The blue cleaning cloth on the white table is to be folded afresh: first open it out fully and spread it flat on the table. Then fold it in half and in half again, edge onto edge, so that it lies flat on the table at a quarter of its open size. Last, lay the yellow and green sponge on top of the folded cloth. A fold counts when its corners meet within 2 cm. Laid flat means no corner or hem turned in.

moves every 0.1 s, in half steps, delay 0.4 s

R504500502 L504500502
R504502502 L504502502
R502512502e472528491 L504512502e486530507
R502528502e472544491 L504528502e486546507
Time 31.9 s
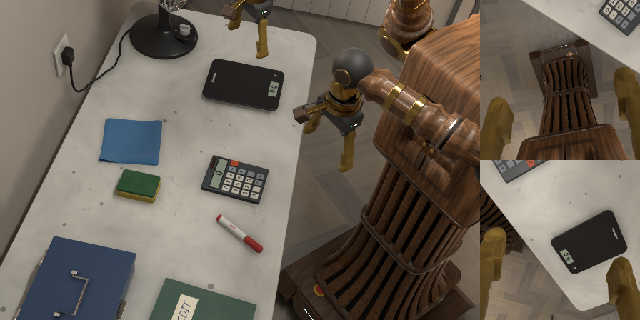C551 R530730526500600500444500583100e604654511 L569731448500600500444500583100e634684408

R502544502e472560491 L502544502e486562507
R502558502e470568492 L502558502e486572505
R502564502e470572492 L504564502e486576503
R504564502e470572492 L504566502e486578503
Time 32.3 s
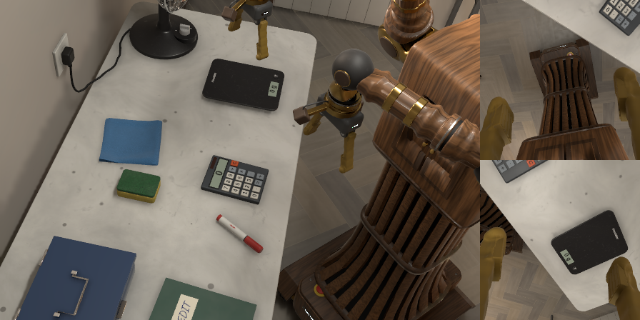C551 R530732526500600500444500583100e604655511 L569733448500600500444500583100e634686408

R504560502e471572489 L504560502e486576503
R502556502e471570489 L502556502e486574505
R502550502e474568491 L504550502e486570507
R502552502e474568491 L504554502e488570507
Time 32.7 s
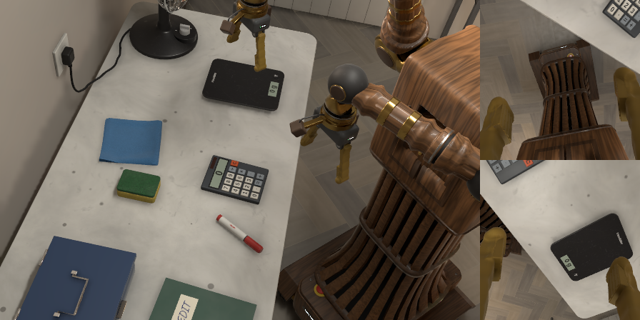C551 R530742526500600500444500583100e604664511 L569743448500600500444500583100e634695408

R502552502e474570491 L504552502e488570507
R504556502e474570491 L504556502e488572505
R502552502e474570491 L502552502e486572505
R502552502e474568491 L502552502e486570505
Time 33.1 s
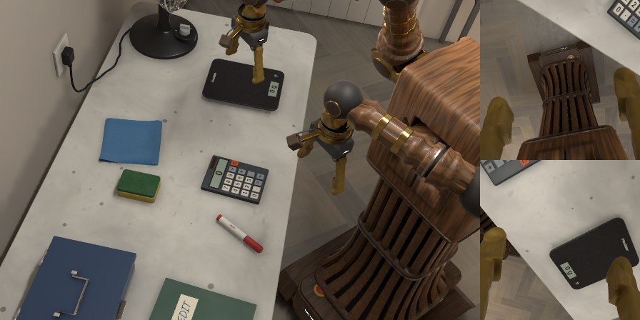C551 R530751526500600500444500583100e604673511 L569752448500600500444500583100e634704408

R502546502e476566491 L502548502e488568507
R502538502e478566493 L504540502e488564509
R504524502e478550493 L504526502
hold
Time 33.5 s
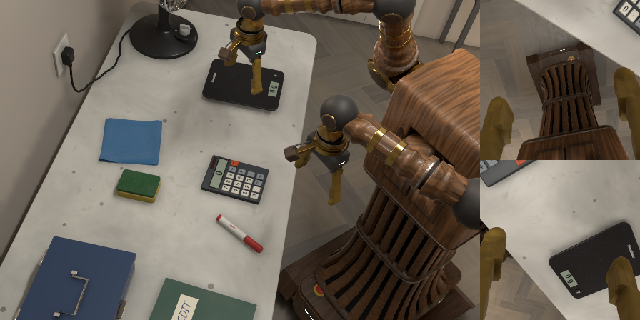C551 R530760526500600500444500583100e604682511 L569761448500600500444500583100e634713408

hold
hold
hold
hold
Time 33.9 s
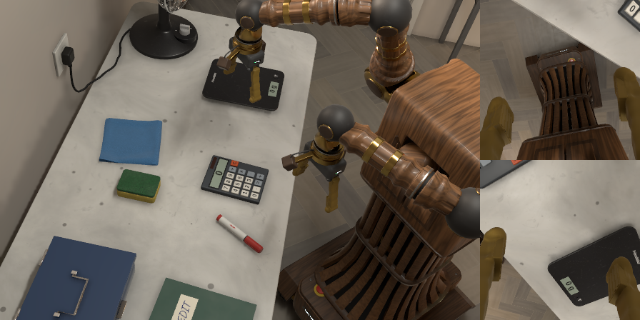C551 R530765526500600500444500583100e604689511 L569766448500600500444500583100e634720408

R502500502
hold
hold
hold
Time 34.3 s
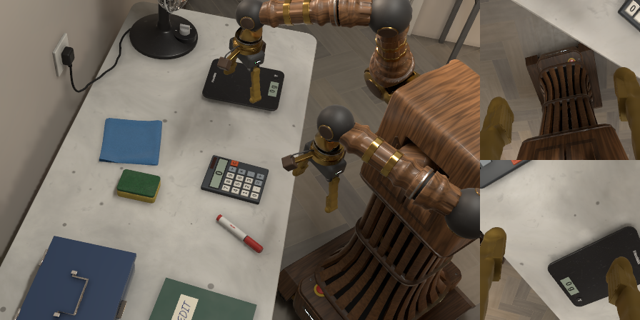C551 R530765526500600500444500583100e604689511 L569767448500600500444500583100e634720408

R472510471499512510500
R443520441497524518497
R418530416495534524500
R409534407493538528500
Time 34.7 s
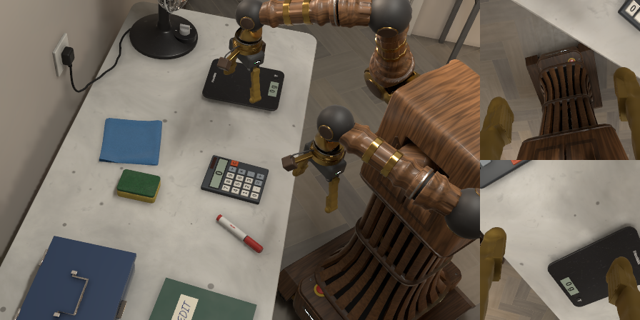C551 R530765526500600500444500583100e604689511 L569767448500600500444500583100e634720408

R407534405494538530500e443558447
R407532405494538530497e442558455
R407532405494538530500e440560461
R407532405492538530500e438566459
